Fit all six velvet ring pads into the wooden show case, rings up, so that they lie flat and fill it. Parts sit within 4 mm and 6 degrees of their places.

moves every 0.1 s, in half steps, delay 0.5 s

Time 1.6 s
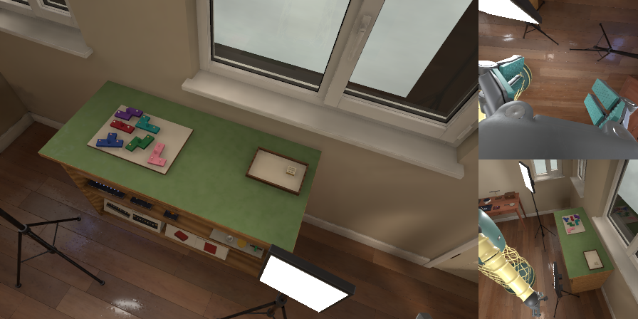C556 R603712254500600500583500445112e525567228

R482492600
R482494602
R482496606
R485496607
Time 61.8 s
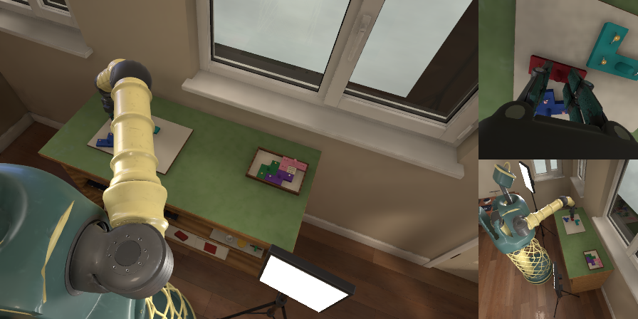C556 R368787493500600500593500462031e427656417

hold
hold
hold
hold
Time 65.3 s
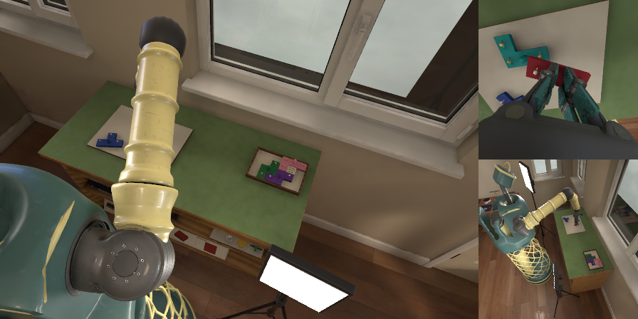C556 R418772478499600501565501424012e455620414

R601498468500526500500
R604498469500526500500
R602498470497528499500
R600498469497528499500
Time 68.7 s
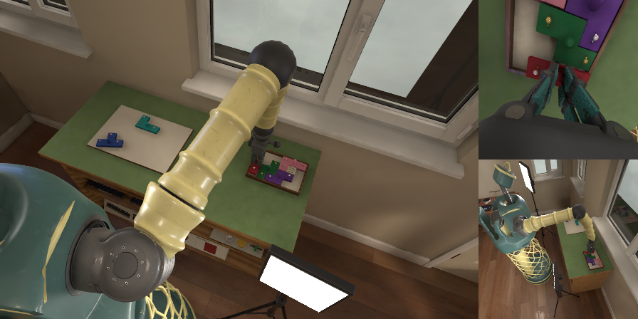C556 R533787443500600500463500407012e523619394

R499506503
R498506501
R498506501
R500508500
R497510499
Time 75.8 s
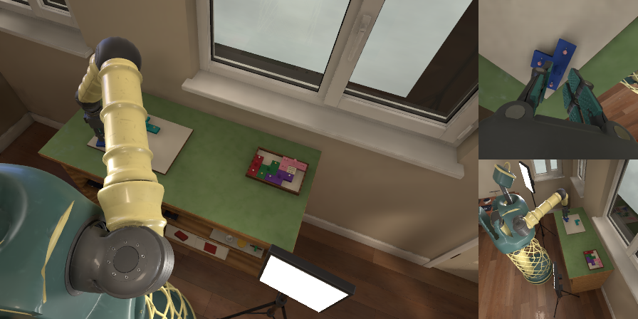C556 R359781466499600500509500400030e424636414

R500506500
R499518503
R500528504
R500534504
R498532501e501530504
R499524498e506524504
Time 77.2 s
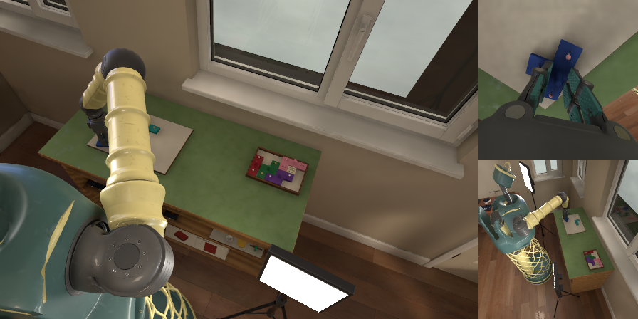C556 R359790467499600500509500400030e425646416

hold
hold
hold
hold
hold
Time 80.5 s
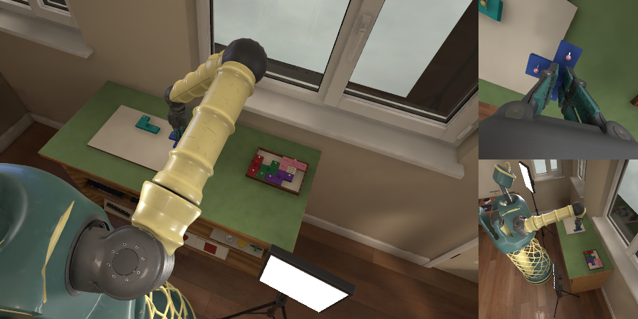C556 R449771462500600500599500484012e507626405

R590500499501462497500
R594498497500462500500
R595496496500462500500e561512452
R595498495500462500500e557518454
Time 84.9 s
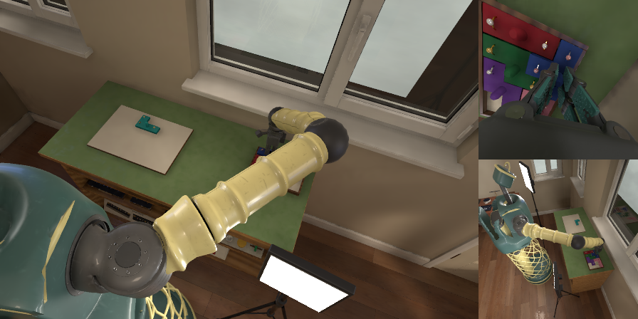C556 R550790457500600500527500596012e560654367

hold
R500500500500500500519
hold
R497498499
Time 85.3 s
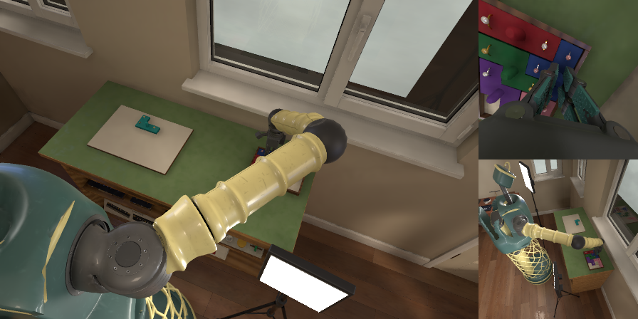C556 R550792457500600499527501596012e560655368

hold
R499490498
R499480498
R494462500500502500500
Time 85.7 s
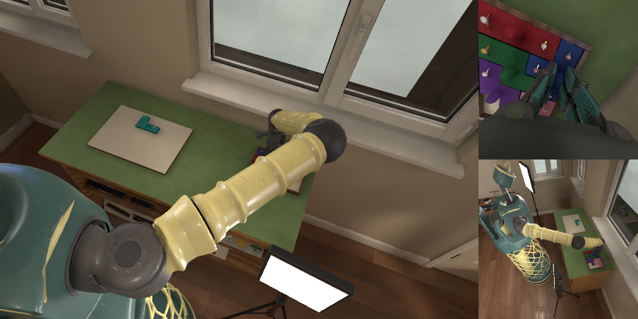C556 R550792457500600500527500596027e560655368

R488442503500506500500e507466486
R465434510500514500500e503466492
R429446517500524500500
R406466524499532498500
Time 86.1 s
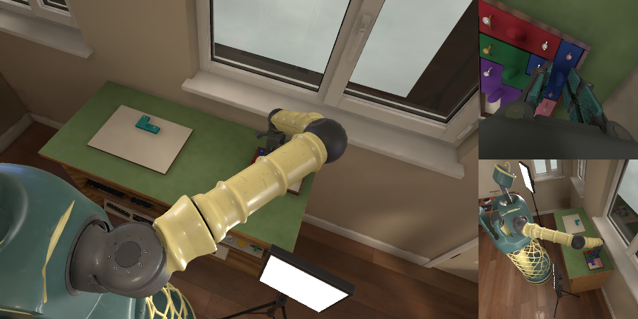C556 R550791457500600500527500596031e560654367

R395486527499534498500e459480549
R390496527498532501500
R394500521499532503500
R393498523500534500500
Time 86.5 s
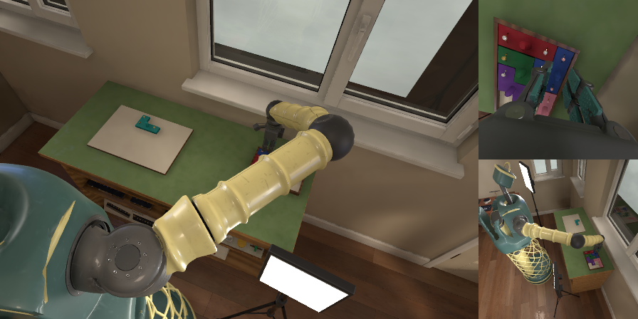C556 R544779459500600500535500594031e561648365

R394500525500534500500e444492555
R392498526500532500500e445494550
R394498525500534500500e440492550
R396498526500534500500e436492549
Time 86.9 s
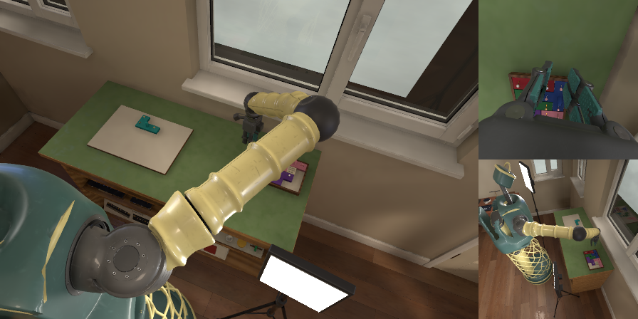C556 R521776464500600500557500582031e553643375

R396498526501534502500e433492548
R396498526501532502500e431494547
R395500527500532500500e426500547
R396500526500532500500e425504545
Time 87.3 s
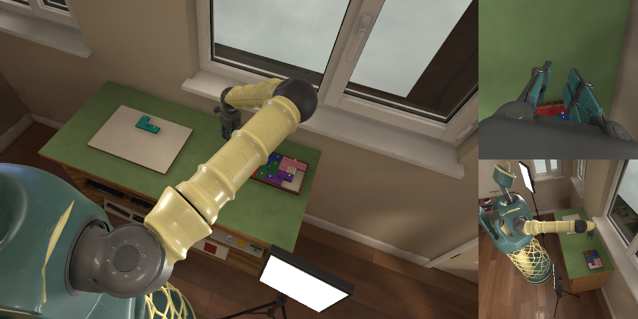C556 R498776470501600500576500565031e540640387

R397500524500534500500e424502541
R396498526502534499500e424502537
R390500527502532499500
R391498529501532502500
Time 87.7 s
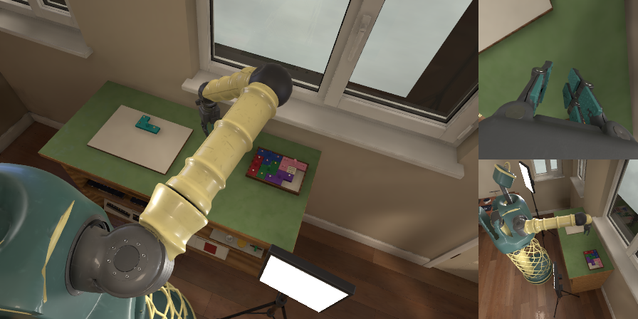C556 R475776476500600500590500543031e525638398

R395500527501534502500e416510531
R396498524500534500500e420512526
R395498523500534500500
R395498523502532499500
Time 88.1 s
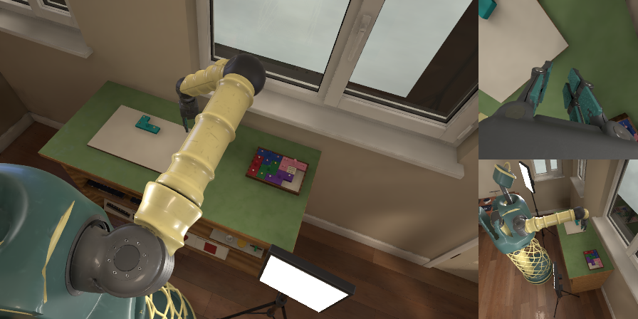C556 R452776481501600500598500519031e508639407

R390502522502532499500e410514517
R399506521501530502500e420526515
R415512519501524502500e429530511
R439518516502516499500e444526505
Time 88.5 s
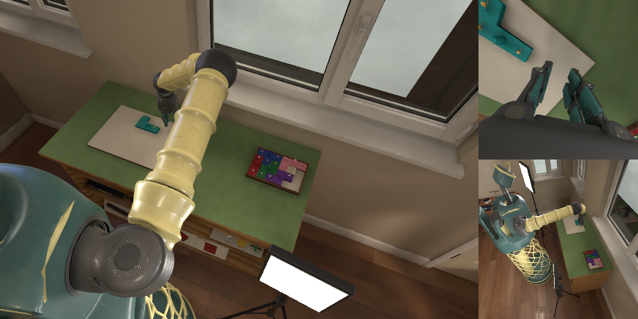C556 R429776487500600499600500493031e489641414

R463522510502508499500
R483518505501504502500
R494512500
R500504500
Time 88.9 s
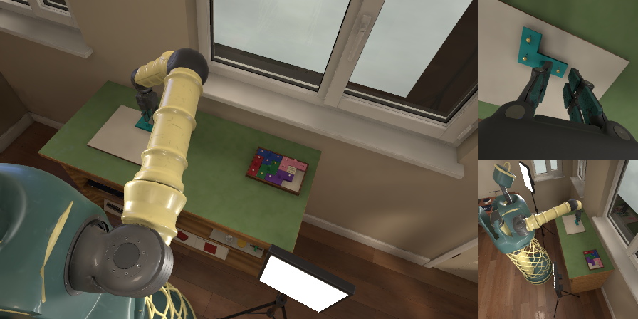C556 R406777492500600499595500470031e469645419

R501502497
hold
R500500500
hold
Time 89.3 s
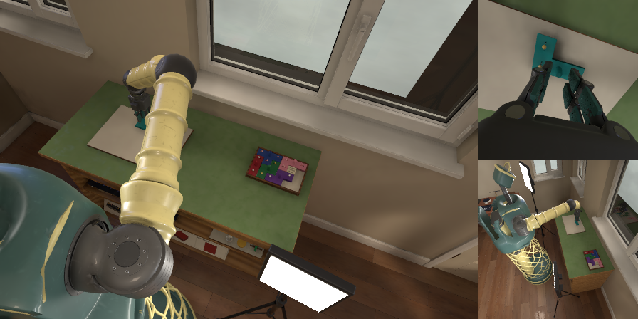C556 R399781494500600499593500464031e460651420

hold
hold
R502500499
hold
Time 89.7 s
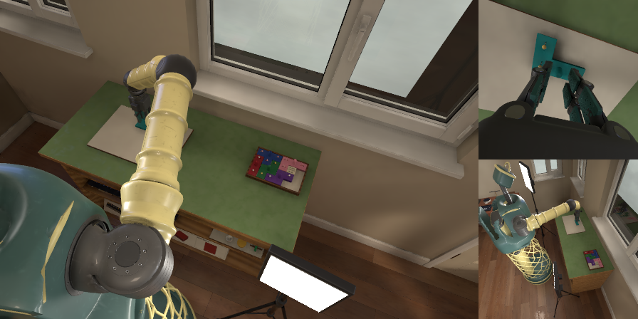C556 R399782494500600500593500464031e460651420

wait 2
R499510498
R499522498
R499530498
R499532498
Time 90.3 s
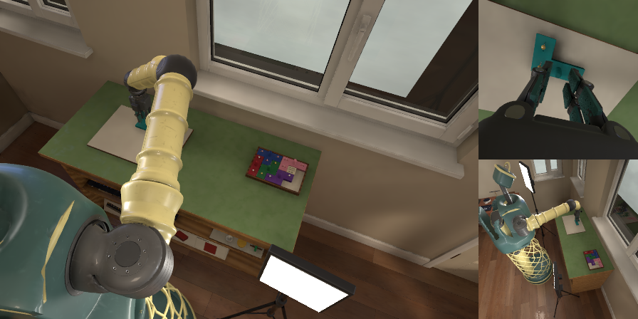C556 R399782494499600500593500464031e460651420

R500526500
R500516500
hold
R499502498
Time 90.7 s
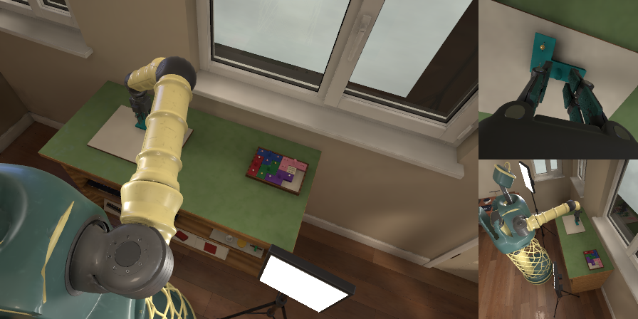C556 R399785494499600500593500464031e460653420

R500500500
hold
hold
hold
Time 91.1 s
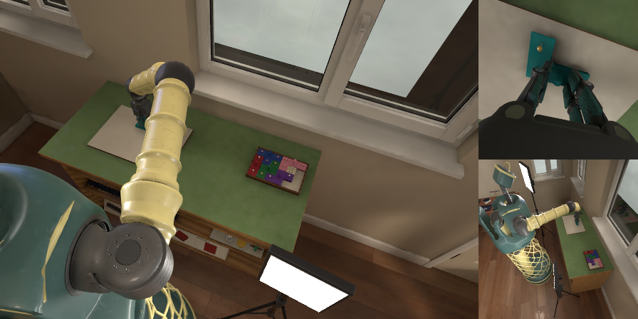C556 R399790494500600500593500464031e458657420

R500500500500500500469
hold
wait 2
R499490498
R499474498e506480500
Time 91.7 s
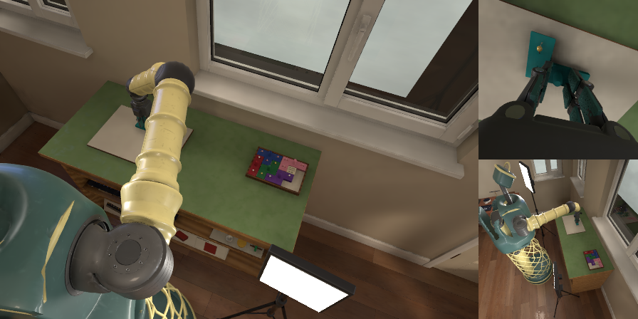C556 R399790494500600500593500464031e458657420

R504452499e516462498
R513434495500498500500e527448498
R535428490500490500500e545436493
R562440477499482498500e566440489
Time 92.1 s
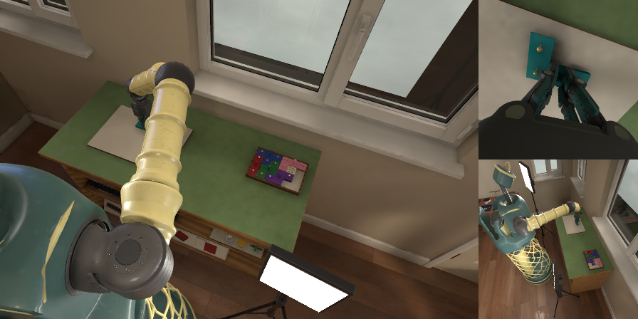C556 R399790494499600500593500464012e458658420

R586456468499478498500
R597478461498476501500
R602494459498474501500
R603498461498474501500e592480476
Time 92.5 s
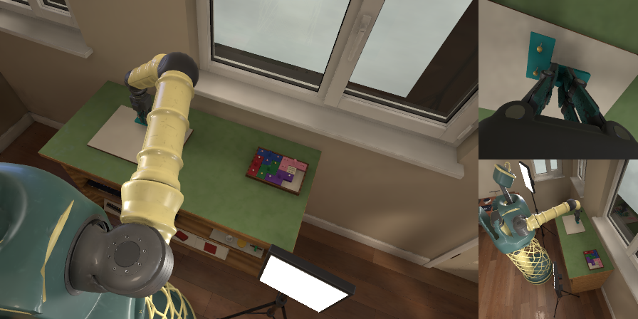C556 R401779493500600500594501465012e462649420

R603498461497474499500e594484471
R603500461499474498500e587486470
R602500459500474500500e584484467
R604500458498474501500e586484461
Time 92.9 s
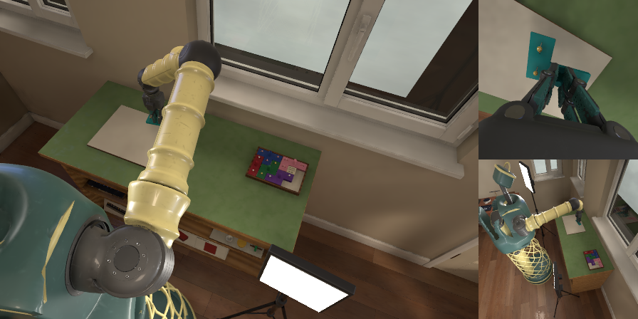C556 R420771486500600501598500482012e478637416

R604498458497474499500e585492460
R604498458499474498500e585492455
R606500458500476500500e582492452
R603500457500476500500e579492449
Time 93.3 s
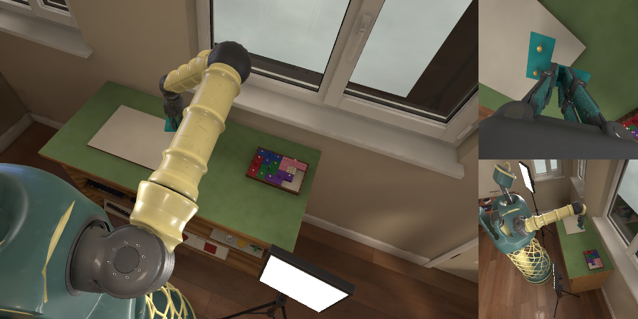C556 R443771477500600501600500502012e497632410

R601500457499474498500e578500447
R600500460499474498500
R602500464500476500500
R604500465500474500500e571504440
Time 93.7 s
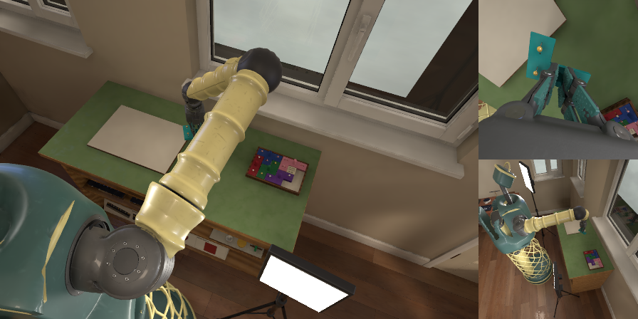C556 R466771468500600500598500522012e517629401

R606500462497474499500e573510434
R604500463497474499500e567510435
R604500463500474500500e560508435
R603500461500476500500e559508431
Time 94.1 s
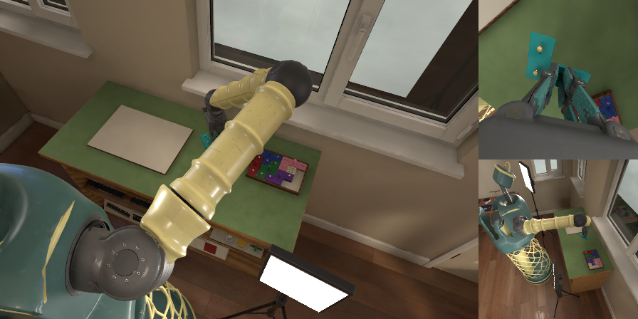C556 R489771459500600501591500540012e534629389

R598498461499476498500e553508434
R595498464499476498500e549512435
R592498466499476498500e545510435
R590500466500478500500e540512439
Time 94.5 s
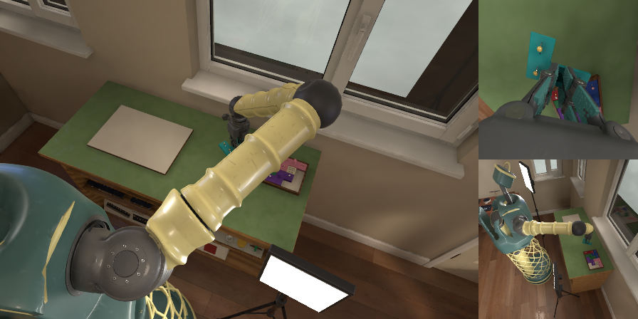C556 R512771451500600500581500558012e550630375

R586500468500480500500e535514443
R582500467499480498500e532512444
R577500467501480497500e529514448
R574498468502482499500e527514448
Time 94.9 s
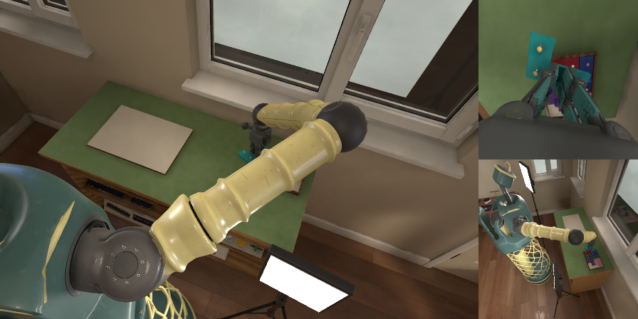C556 R534771443500600500569500572012e562633360

R567496473500484500500e523516454
R561498476499484498500
R558504477499486498500
R554508479500486500500
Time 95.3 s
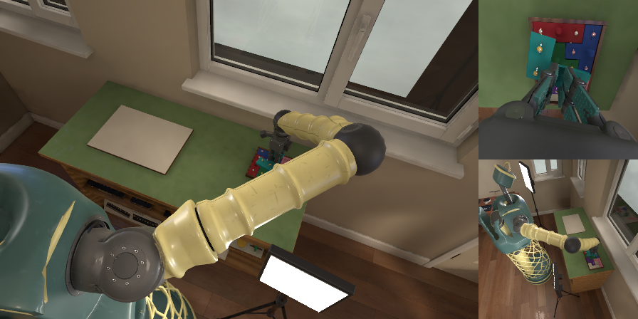C556 R553772435500600500557500582012e570636347

R548516481500488500500
R541524484499490498500
R528530489499494498500
R514534492500496500500e501522504
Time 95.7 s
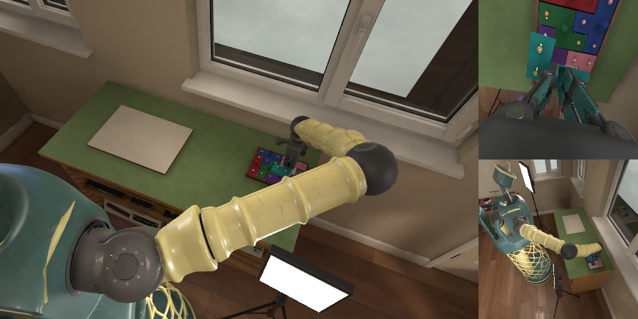C556 R568772429500600500546500589012e576639336

R505532496
R499528498
R498522501
R497516499
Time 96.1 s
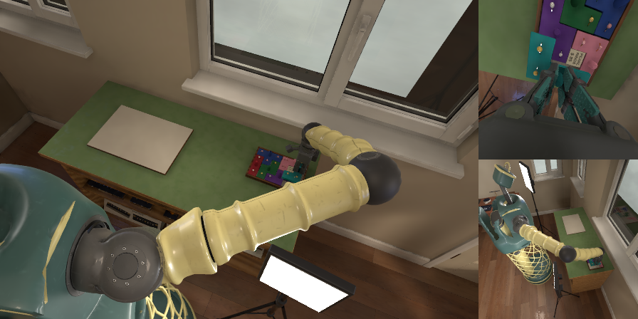C556 R578776426500600500538500593012e577642333

R498510501
hold
R499502498
hold
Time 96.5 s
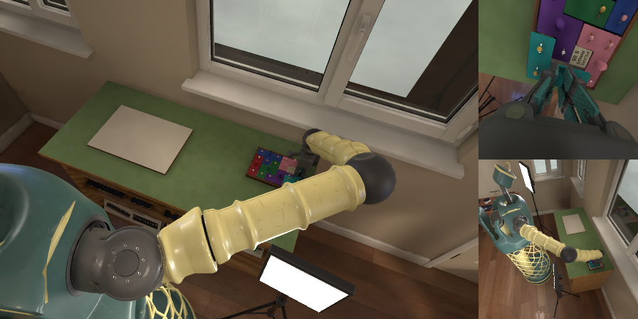C556 R580784425500600500537500593012e577646335

hold
hold
hold
hold
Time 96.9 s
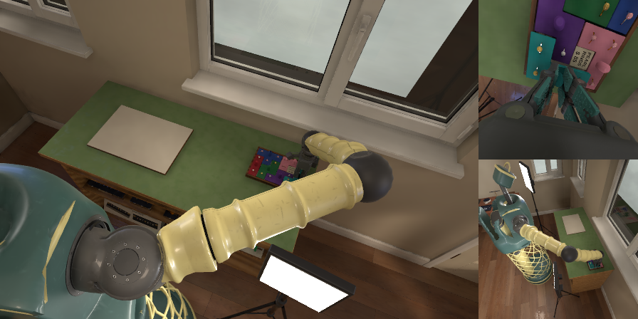C556 R580786425500600500537500593012e577647336

R496496500
hold
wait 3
R499504498500502500500
R499508496500504500500
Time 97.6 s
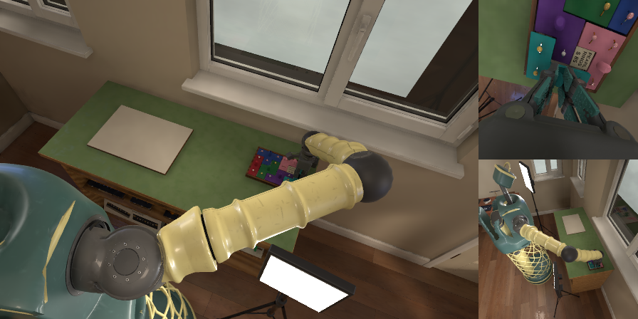C556 R580786425500600500537500593012e577647336

R499508496
R499506498
R498506501
R498508501
R498508501
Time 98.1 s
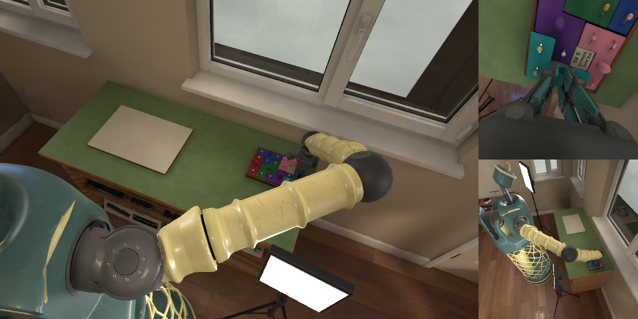C556 R580786425500600500537500593012e577647336

R500508500
R499508498
R497508499
R498504501
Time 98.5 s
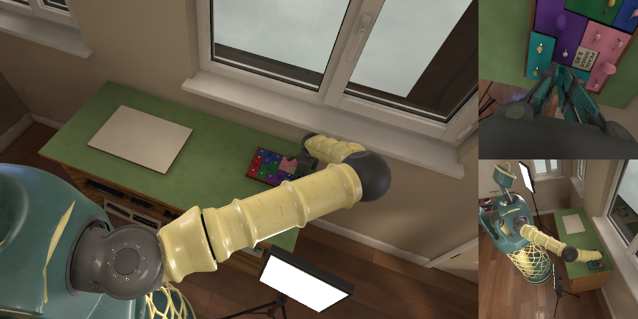C556 R580788424500600500538500592012e576648337

hold
hold
hold
R497498499499500498519
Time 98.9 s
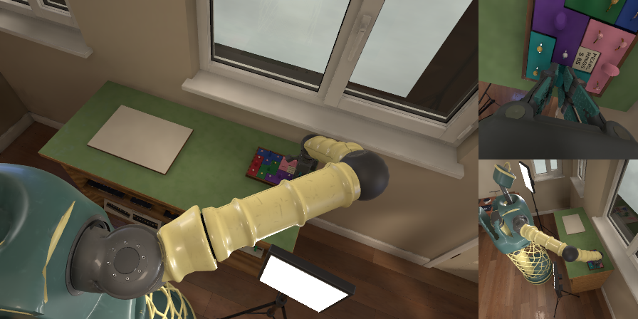C556 R580791424500600500538500592012e576649338

hold
R498496501
hold
R500492500
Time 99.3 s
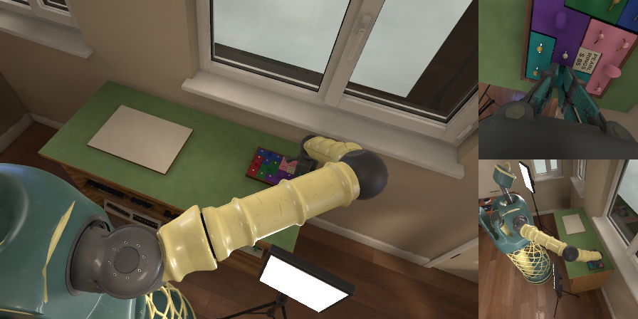C556 R580792424500600500538500592012e576649339

R499482498
R497464499e509486473
R497444497
R496430484
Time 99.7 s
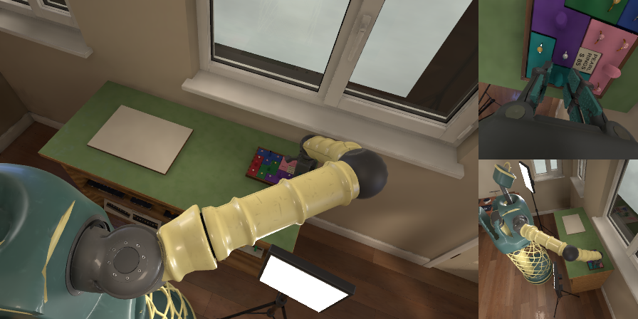C556 R580791424501600500538500592031e575649339

R494424464500500500500
R492430443e526488403
R491446424e529510383
R490466420
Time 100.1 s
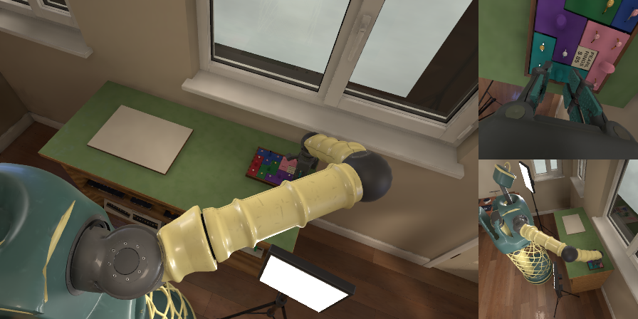C556 R580786424501600500538500592031e576647337

R490482431
R491494445
R491498462
R494498479
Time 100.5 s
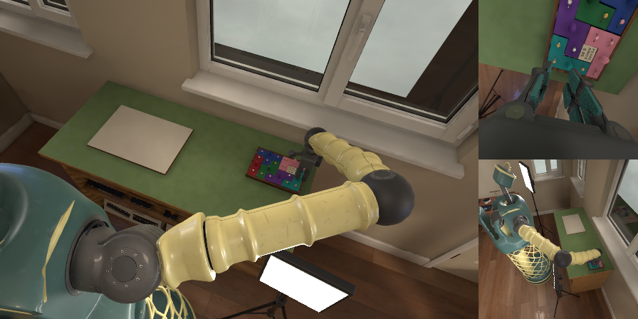C556 R579770415501600501538499592031e581642320

R494498491
R495498498
hold
hold
